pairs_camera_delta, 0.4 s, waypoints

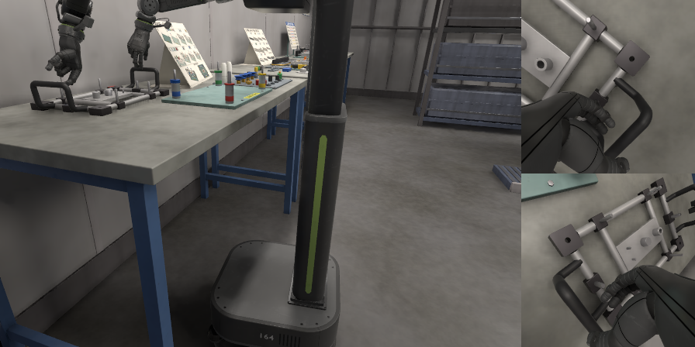R -454 -430 1259, -24 54 81, -21 78 -59, 38, tips 12 14 104, 20 64 105, 5 65 105, -8 34 56, -18 33 50. L -555 -266 888, -38 75 -54, -10 -61 -79, 38, tips 13 -14 104, 20 -65 105, 5 -65 105, -8 -34 56, -18 -32 50. Base. Camera 1071, 3 -92 -39

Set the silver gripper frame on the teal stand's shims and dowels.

R: position x=-1 y=+14 z=+17 rotation rx=-0.5 ry=+0.5 rz=+0.2 grip=-1 thumb thumb_x=+0 thumb_y=+1 thumb_z=+0 index index_x=+0 index_y=-1 index_z=+0 middle middle_x=+0 middle_y=-1 middle_z=+0 ring ring_x=+0 ring_y=+0 ring_z=-1 little little_x=+0 little_y=+1 little_z=+0 | L: position x=-9 y=+19 z=-4 rotation rx=+0.2 ry=-0.4 rz=-0.1 grip=-1 thumb thumb_x=+0 thumb_y=-1 thumb_z=+0 index index_x=+0 index_y=+1 index_z=+0 middle middle_x=+0 middle_y=+1 middle_z=+0 ring ring_x=+0 ring_y=+0 ring_z=+0 little little_x=+0 little_y=+0 little_z=+0 | base forward=+0 left=+0 turn_left=+0.0
